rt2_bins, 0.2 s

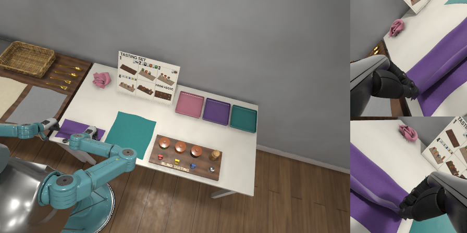R 395 -110 871, 0 0 -100, 100 -10 0, 0, tips 14 38 126, 21 50 126, 5 50 126. L 393 122 874, 0 0 -100, -100 10 0, 0, tips 13 -48 124, 22 -47 125, 4 -50 125. Base. Camera 36 -581 2051, 46 0 -89, 18 -98 10

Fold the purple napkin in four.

0 120 128 121 128 128 128 255 128 128 128 128 128 128 128 128 128 119 128 120 128 128 128 254 128 128 128 128 128 128 128 128 128 128 128 128
